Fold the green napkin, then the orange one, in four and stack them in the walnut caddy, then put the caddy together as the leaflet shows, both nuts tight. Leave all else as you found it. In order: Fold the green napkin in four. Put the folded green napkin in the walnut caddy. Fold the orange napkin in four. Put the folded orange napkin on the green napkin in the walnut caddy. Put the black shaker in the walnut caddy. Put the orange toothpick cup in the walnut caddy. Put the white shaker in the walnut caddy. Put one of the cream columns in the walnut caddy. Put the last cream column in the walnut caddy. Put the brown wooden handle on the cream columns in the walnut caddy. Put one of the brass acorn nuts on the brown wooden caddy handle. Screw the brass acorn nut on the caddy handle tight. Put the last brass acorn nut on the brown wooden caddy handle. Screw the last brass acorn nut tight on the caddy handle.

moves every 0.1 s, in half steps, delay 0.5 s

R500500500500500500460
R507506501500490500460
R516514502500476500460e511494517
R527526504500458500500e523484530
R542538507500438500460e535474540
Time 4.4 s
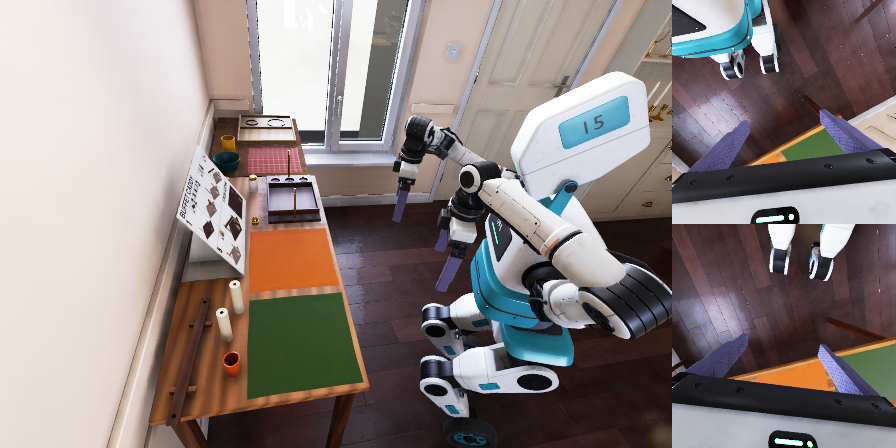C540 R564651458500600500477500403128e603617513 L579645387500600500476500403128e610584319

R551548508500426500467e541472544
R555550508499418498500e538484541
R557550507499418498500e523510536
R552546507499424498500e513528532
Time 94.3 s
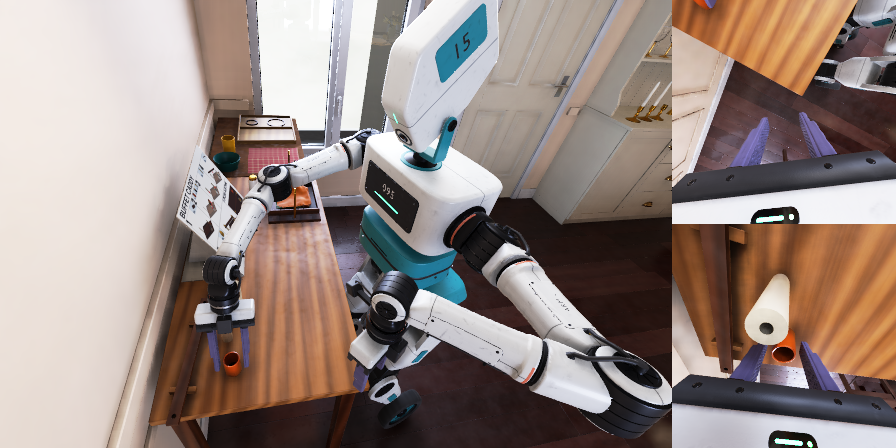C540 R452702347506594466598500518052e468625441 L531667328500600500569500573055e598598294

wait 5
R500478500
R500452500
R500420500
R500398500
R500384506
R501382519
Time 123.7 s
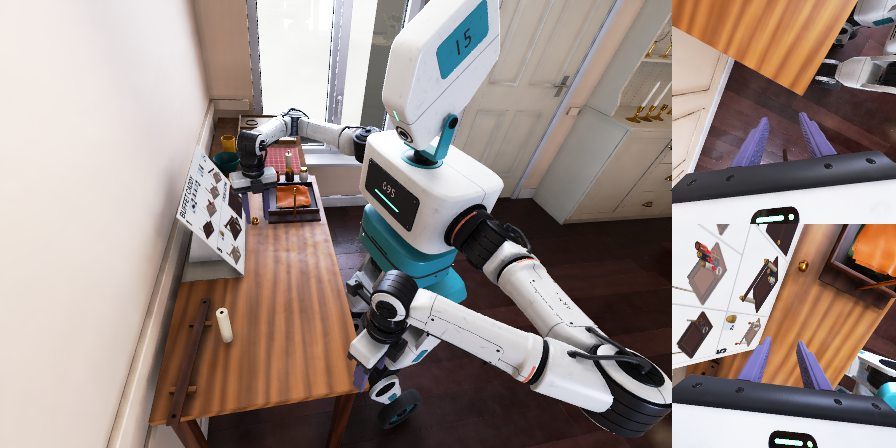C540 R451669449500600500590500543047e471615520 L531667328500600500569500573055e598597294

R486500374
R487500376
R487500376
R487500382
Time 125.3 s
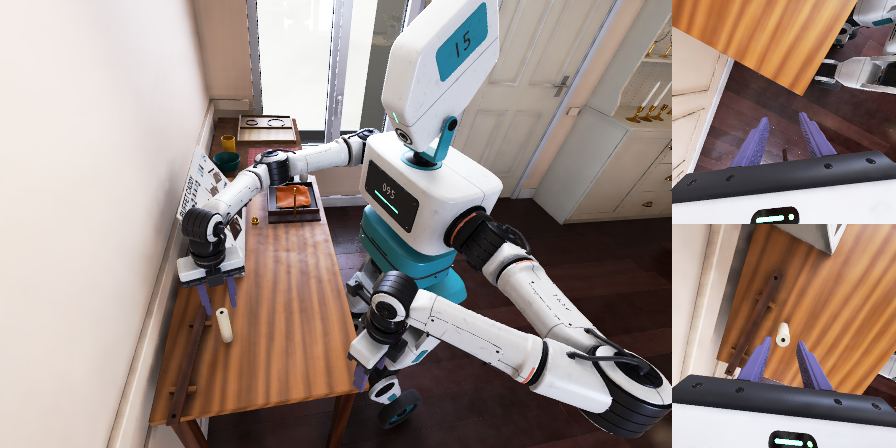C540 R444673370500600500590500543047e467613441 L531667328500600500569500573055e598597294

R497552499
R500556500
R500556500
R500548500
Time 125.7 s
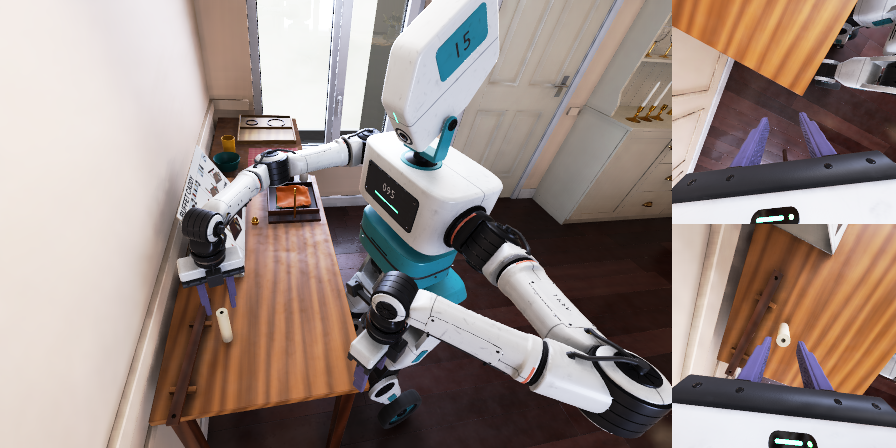C540 R443674370499600500590501543047e467614441 L531667328500600500569500573055e598597294

R500538500
R499522498
hold
hold
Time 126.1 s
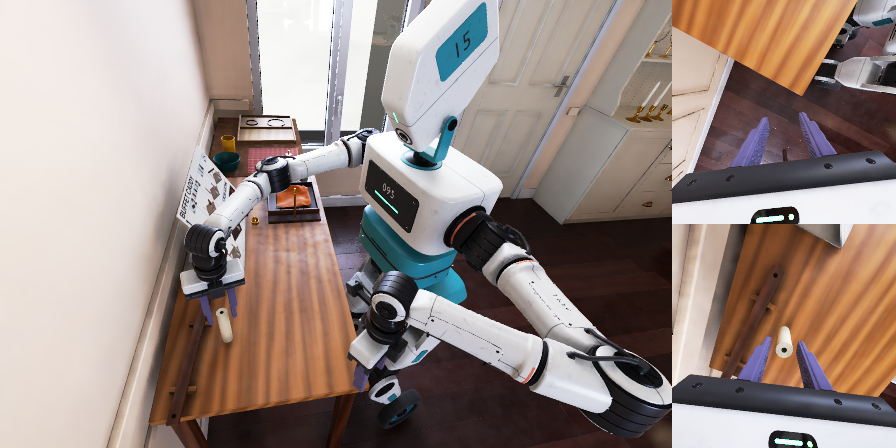C540 R443685370500600500590500543047e468620441 L531667328500600500569500573055e598597294

R500498500500502500460
R500500500500502500460
R500500500500500500460
hold
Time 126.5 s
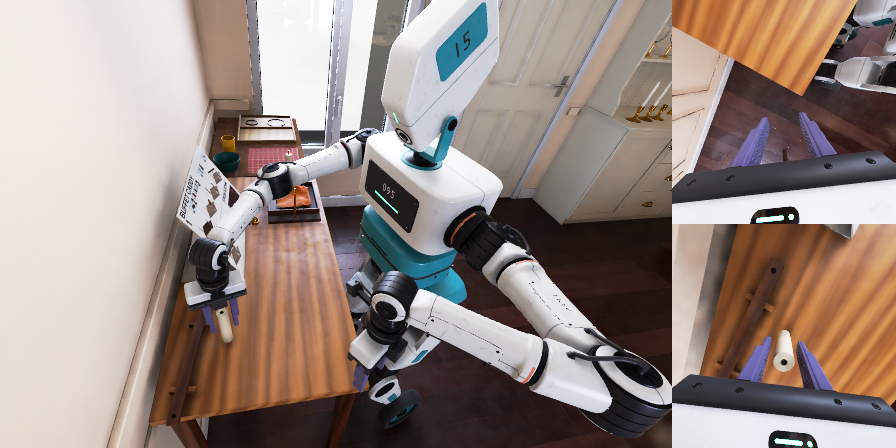C540 R443693370500600500590500543047e468624441 L531667328500600500569500573055e598597294

R500500500500500500468
hold
hold
hold
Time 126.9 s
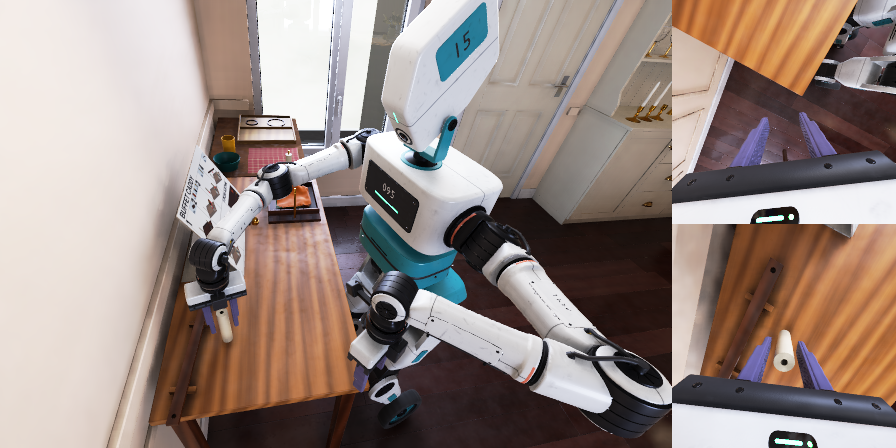C540 R443693370500600500591500543043e469623441 L531667328500600500569500573055e598597294

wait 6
R501480508
R504458520
R512448551
R521450580
R527456604
R532464617
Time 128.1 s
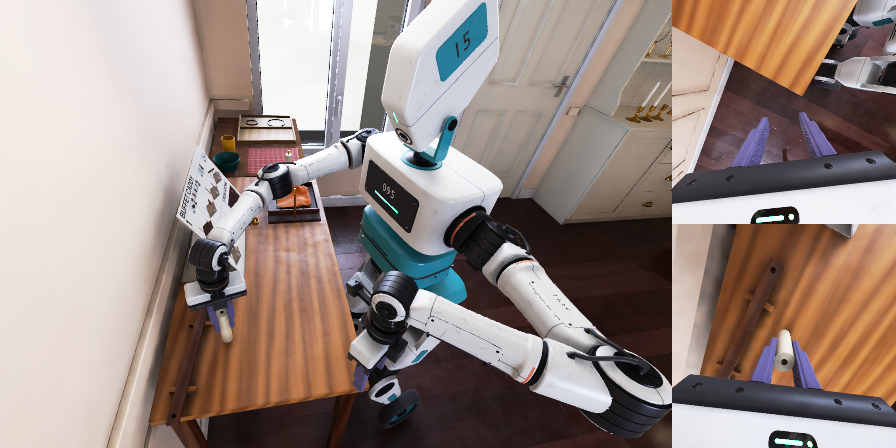C540 R443693370500600500590500543026e469624441 L531667328500600500569500573055e598597294

R534468622
R532468623
R532468623
R531466621
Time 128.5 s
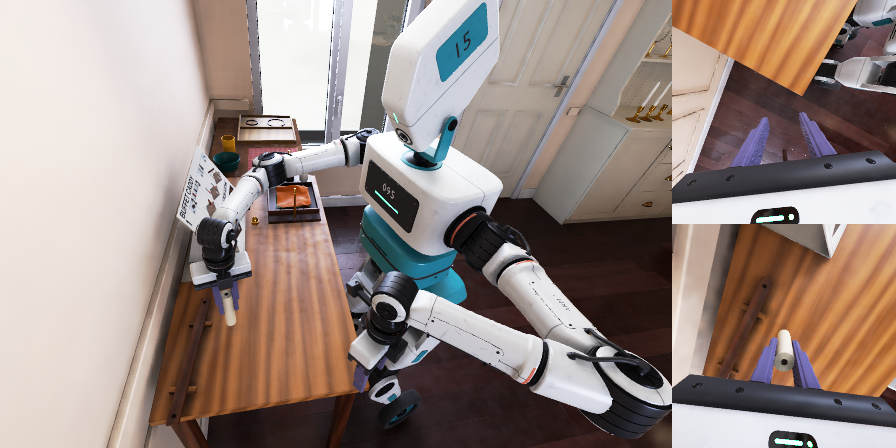C540 R445684380498600499590502543026e462621454 L531667328500600500569500573055e598597294

R531466621
R531466621
R533468620
R534468622
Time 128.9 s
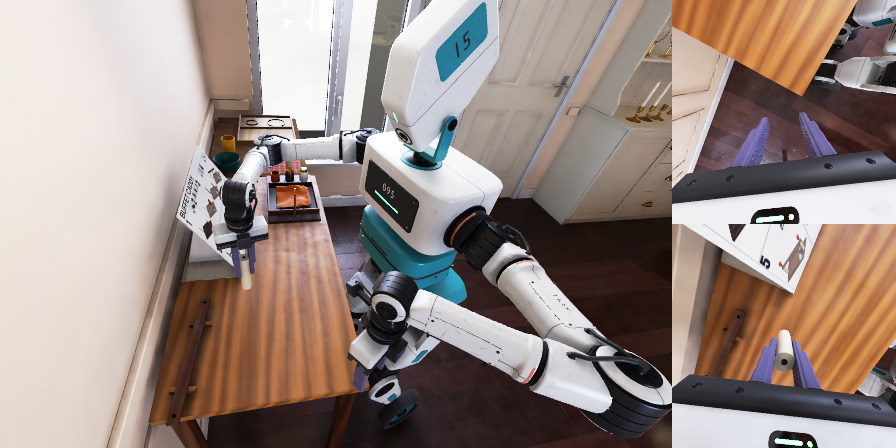C540 R451677402498600499590502543026e459620481 L531667328500600500569500573055e598597294

R532468623
R531466621
R531466621
R531466621
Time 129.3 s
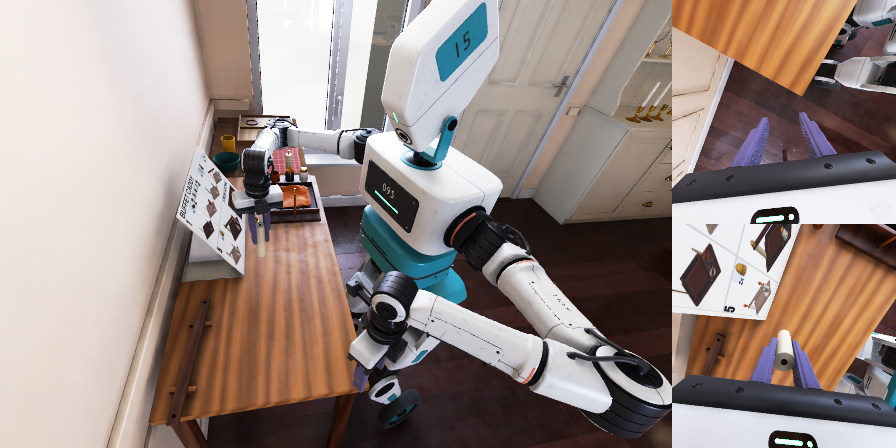C540 R459669432499600499590502543026e464617506 L531667328500600500569500573055e598597294

R531466621501498497500
R531466619
R530472613e628488550
R528480601e617492533
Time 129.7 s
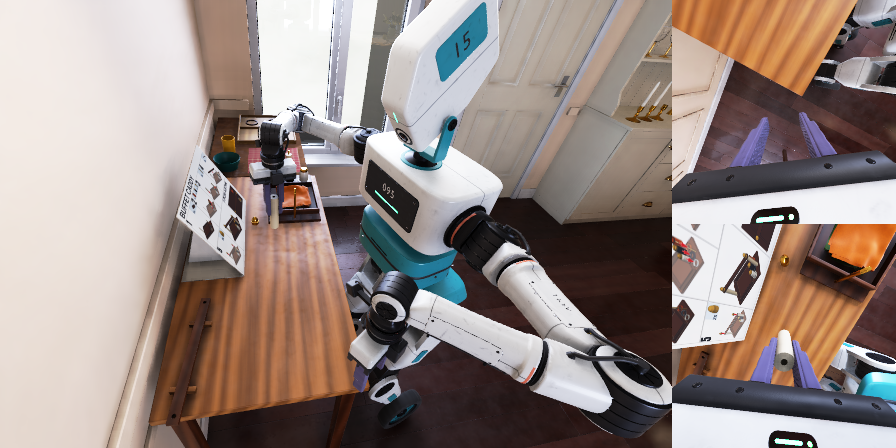C540 R466662458499600499590501543026e480612531 L531667328500600500569500573055e598597294

R519494574e592486519
R511508548e559486508
R505508522e529490503
R501502508e509498501
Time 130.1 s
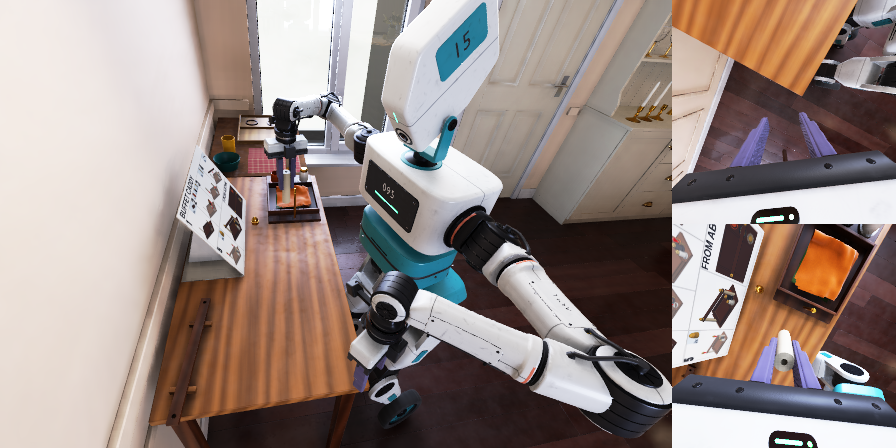C540 R472654485500600499590501543026e507606549 L531667328500600500569500573055e598597294

R501500502
hold
hold
R499504498
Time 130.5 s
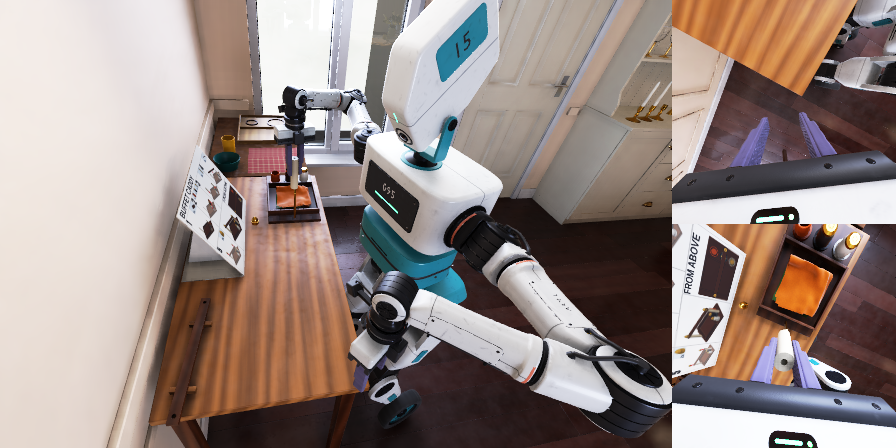C540 R477653501500600499590500544026e527604554 L531667328500600500569500573055e598597294

R501510497
R502512499
R502510499
R500510500
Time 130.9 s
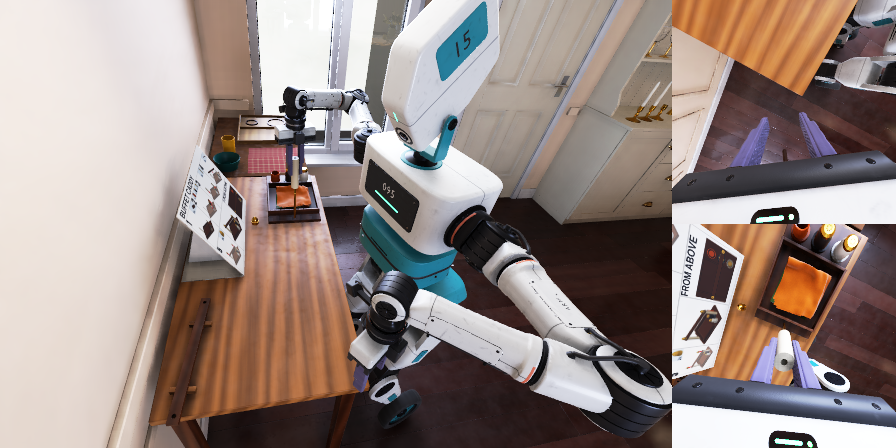C540 R477653502500600500590500543026e529603554 L531667328500600500569500573055e598597294

R500510500
hold
hold
hold
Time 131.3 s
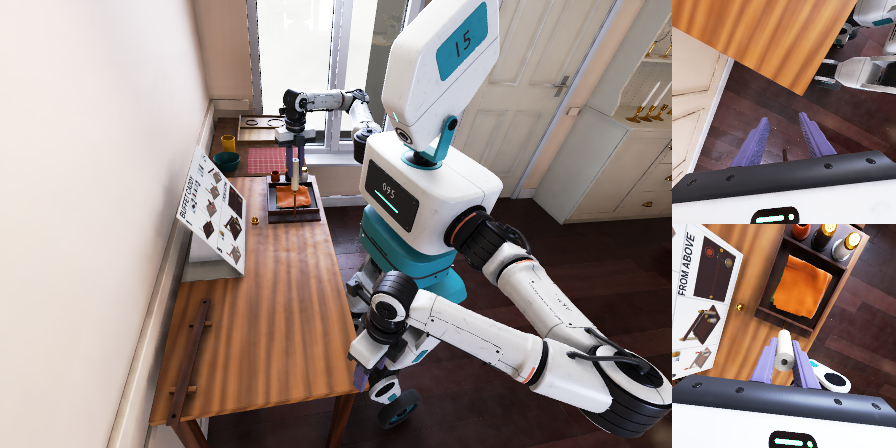C540 R477655502500600500590500543026e529603554 L531667328500600500569500573055e598597294

R500522500
R500544500
R500558500
R500564500
R500566500
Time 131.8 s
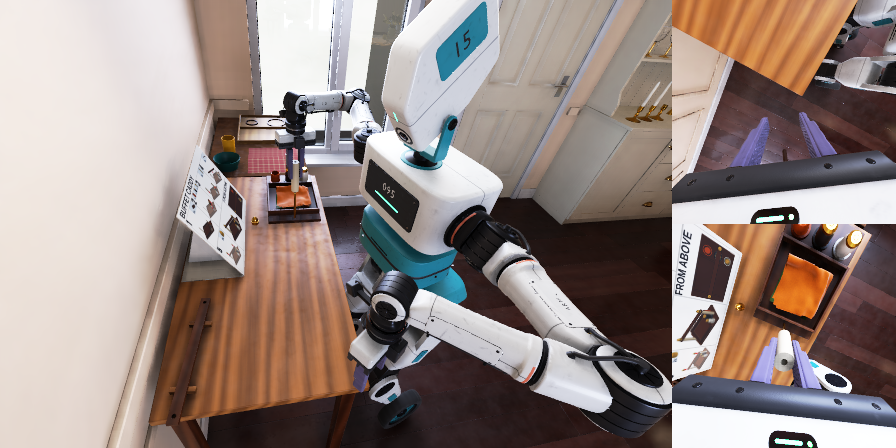C540 R477657502500600500590500543026e530603554 L531667328500600500569500573055e598597294

R500564500e497500499
R500564500e496504501
R500562500
R500548500
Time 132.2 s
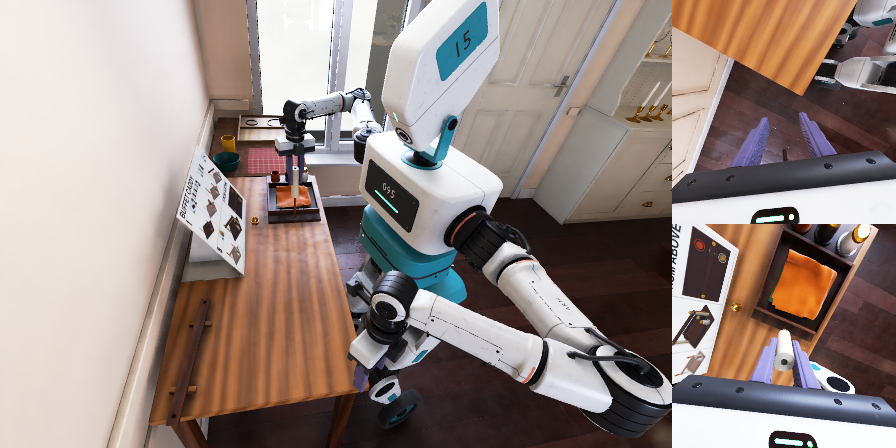C540 R477663502500600500590500543026e531602554 L531667328500600500569500573055e598597294

R500534500
R499524498
R500522500500500500515
R500512500
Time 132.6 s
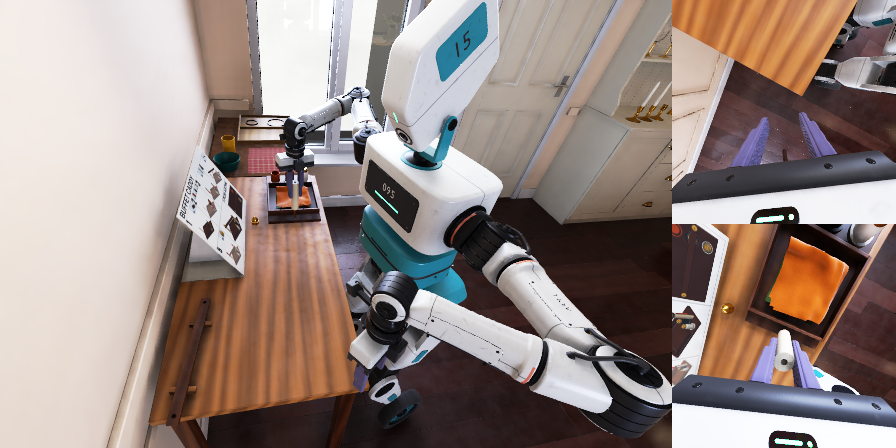C540 R477680502500600500590500543026e530601554 L531667328500600500569500573055e598597294

hold
hold
hold
R500500500
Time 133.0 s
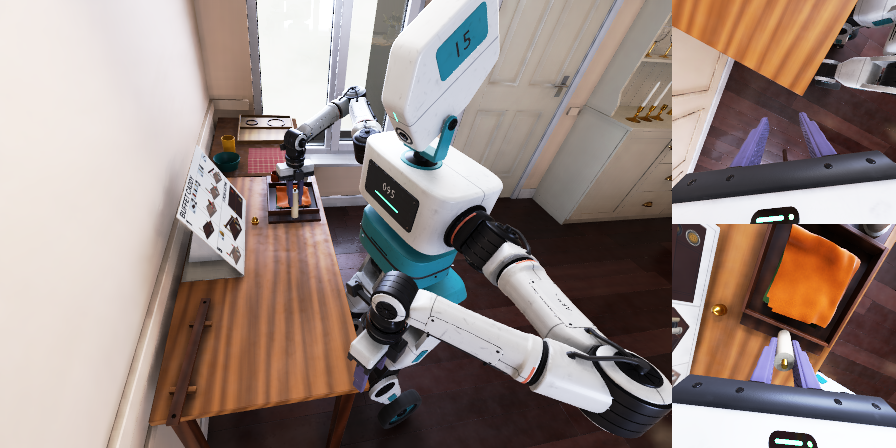C540 R477688502500600500590500543026e528601554 L531667328500600500569500573055e598597294

hold
hold
R500478500
R500452500
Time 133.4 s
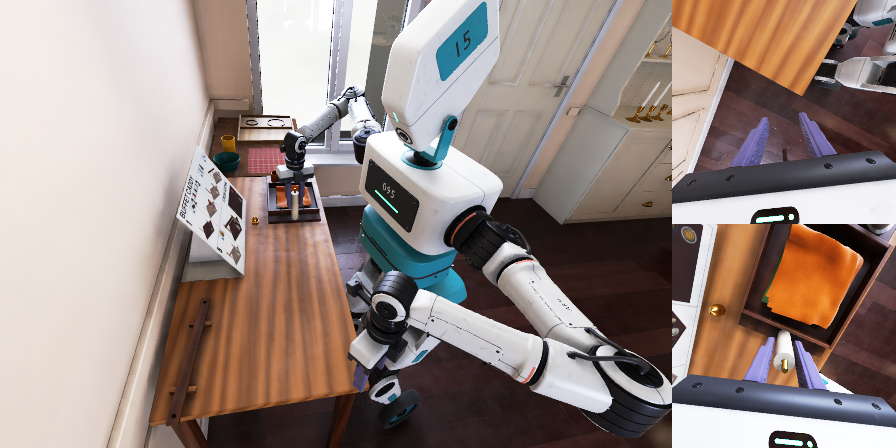C540 R477690502500600500590500543041e527601554 L531667328500600500569500573055e598597294

R500424500
R497410493500502500505e510510503
R483434453496504500500
R468468409492506497500
R458494385490508496500
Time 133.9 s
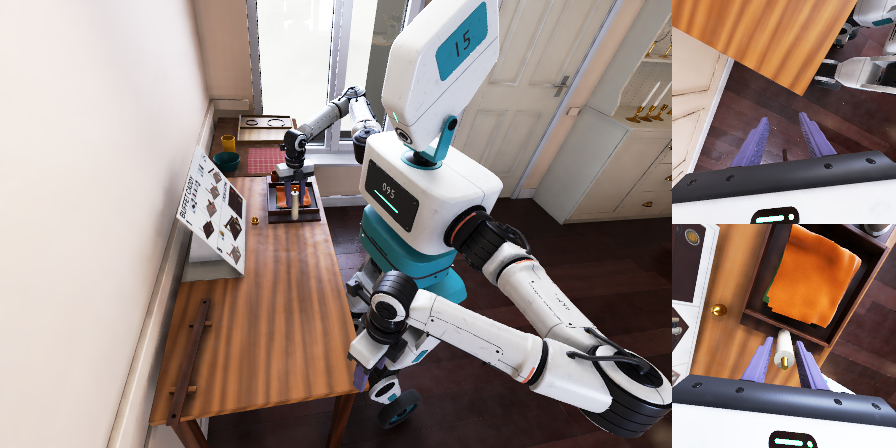C540 R477687502500600500590500543041e528601554 L531667328500600500569500573055e598597294

R455504378488508496500
R457508377488508496500
R457508377488508496500
R456508375487508499500
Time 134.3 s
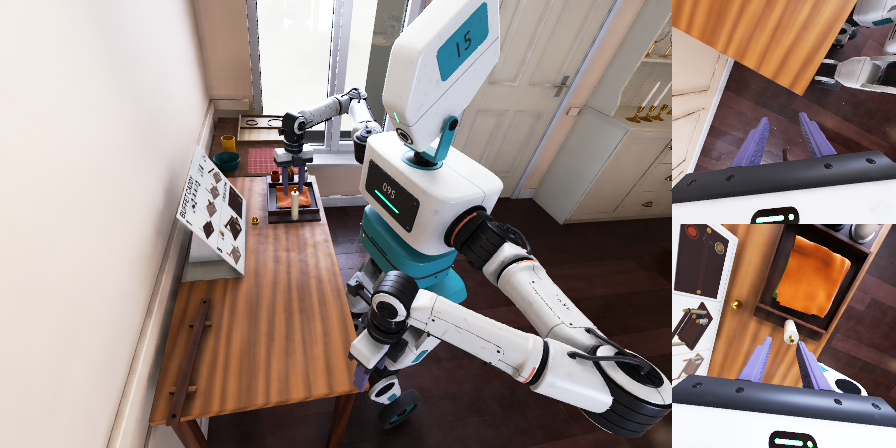C540 R475671495499600498591502541046e527602554 L531667328500600500569500573055e598597294

R454506376487508499500
R455506378487508499500e418518419
R455508378487510499500e430518418
R455506378487510499500e439516417
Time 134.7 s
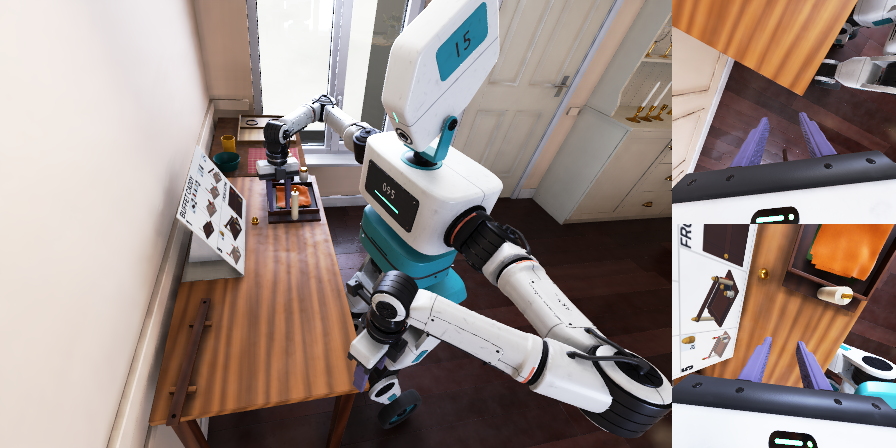C540 R465672469503599490593501536046e499608545 L531667328500600500569500573055e598597294

R455508378487508499500e447520411
R453506379487508499500e454520407
R453506379487510499500e462512410
R451508379487510499500e469514407
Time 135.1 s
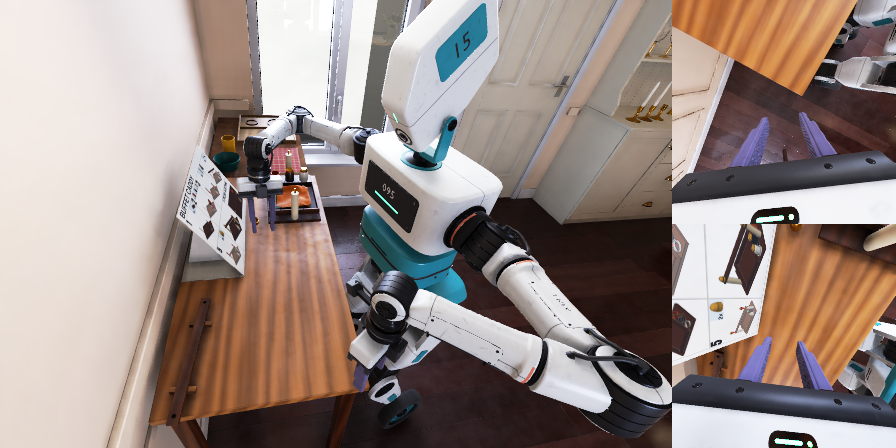C540 R456674442504598481595502530046e478614528 L531667328500600500569500573055e598597294

R453504379487508499500
R453506379487508501500
R451506379487510501500
R451506378487510499500
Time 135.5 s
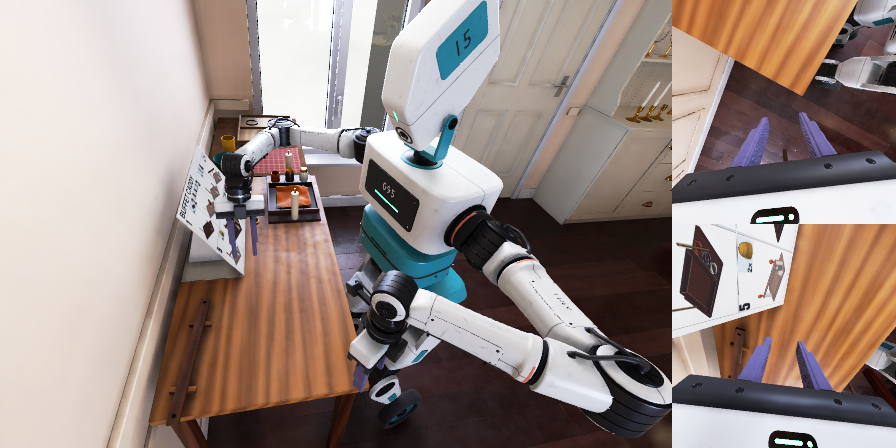C540 R447675415506596472597501523046e465618508 L531667328500600500569500573055e598597294

R451506379487508499500
R453504388487508501500
R456504401488508503500
R468512431491506504500
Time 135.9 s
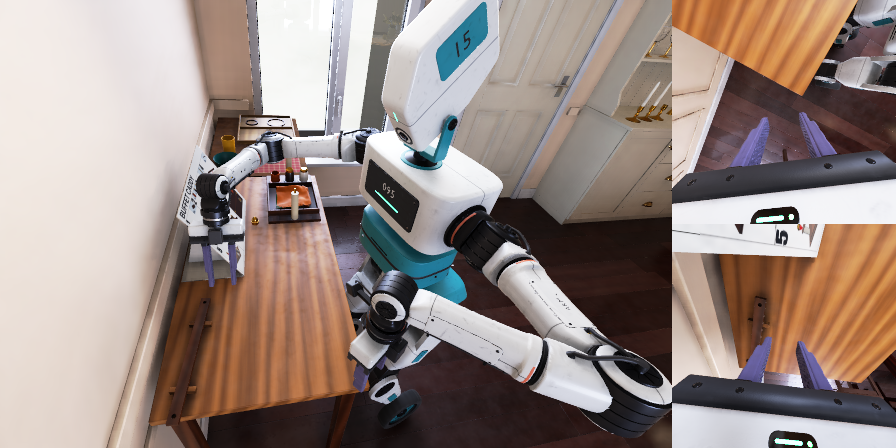C540 R437677388506593463599501517046e459621486 L531667328500600500569500573055e598597294

R479520459494504502500
R485514484
R492504497499502503500
hold
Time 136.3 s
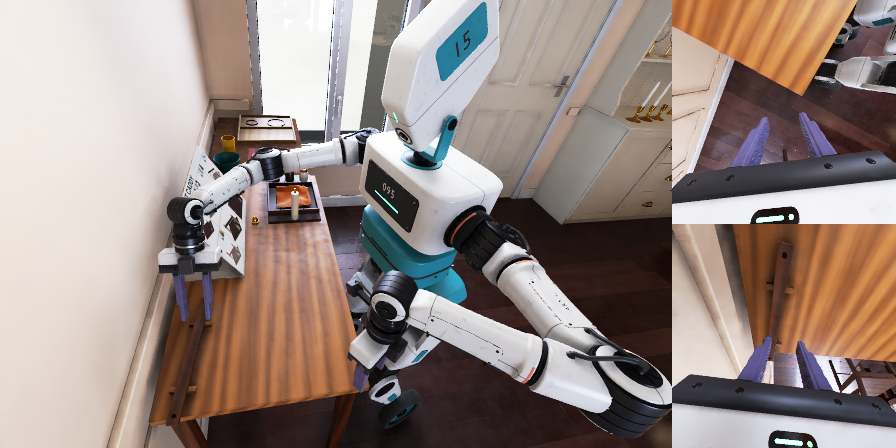C540 R428678362506589455599499511046e461622461 L531667328500600500569500573055e598597294

hold
hold
hold
hold
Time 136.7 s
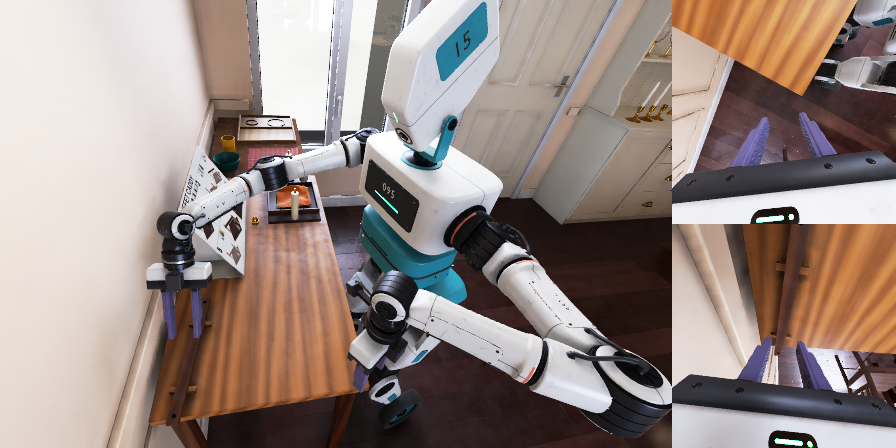C540 R425681354505588452600499509046e465622448 L531667328500600500569500573055e598597294

R498500501
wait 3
R498520501
R498544501
R498562501
